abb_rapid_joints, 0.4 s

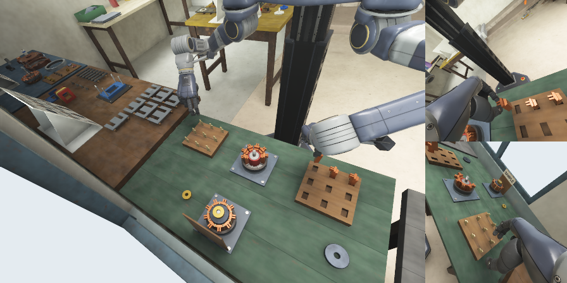R joints 103 58 -77 127 79 -82 -13, 345 -296 929, 0 0 -100, 87 50 0, 52, tips 15 14 124, 24 81 126, 6 80 125, -10 40 66, -21 39 59. L joints 42 93 -99 91 126 -99 -118, 360 179 915, 0 0 -100, 97 25 0, 0, tips 15 -37 124, 17 -57 126, 7 -45 63, -10 -42 56, -22 -41 51. Torso joints 530. Base. Camera 780 165 1441, -46 -45 -77, -53 83 -17
T_ROB_R: MoveAbsJ [102.7,58.2,-76.7,127.0,78.5,-82.1,-13.0], vmax, fine, tool0;
T_ROB_R: g_MoveTo 51.8;
T_ROB_R: Set_thumb [15.0,13.8,124.0];
T_ROB_R: Set_index [23.7,80.8,125.6];
T_ROB_R: Set_middle [6.4,80.5,125.3];
T_ROB_R: Set_ring [-9.6,39.9,65.9];
T_ROB_R: Set_little [-21.5,38.8,59.1];
T_ROB_L: MoveAbsJ [42.4,93.0,-98.7,90.7,125.6,-98.7,-117.6], vmax, fine, tool0;
T_ROB_L: g_MoveTo 0.0;
T_ROB_L: Set_thumb [14.8,-37.3,124.3];
T_ROB_L: Set_index [17.1,-56.7,125.6];
T_ROB_L: Set_middle [6.7,-44.7,63.1];
T_ROB_L: Set_ring [-10.2,-42.3,56.1];
T_ROB_L: Set_little [-21.8,-41.5,50.9];
Set_torso [530.1];
Set_base [0.0,0.0,0.0];

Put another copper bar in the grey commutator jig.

T_ROB_R: MoveAbsJ [102.8,58.1,-76.9,127.0,78.4,-82.1,-13.0], vmax, fine, tool0;
T_ROB_R: g_MoveTo 51.6;
T_ROB_R: Set_thumb [15.1,14.5,124.1];
T_ROB_R: Set_ring [-9.6,39.9,65.8];
T_ROB_R: Set_little [-21.0,38.9,58.5];
T_ROB_L: MoveAbsJ [45.3,93.8,-97.4,90.9,129.4,-92.0,-104.2], vmax, fine, tool0;
T_ROB_L: Set_thumb [16.9,-52.9,118.7];
T_ROB_L: Set_index [18.9,-41.4,119.8];
T_ROB_L: Set_middle [6.7,-44.8,63.1];
T_ROB_L: Set_ring [-10.3,-42.4,55.9];
T_ROB_L: Set_little [-21.2,-41.0,51.1];
Set_base [-0.2,0.2,0.0];
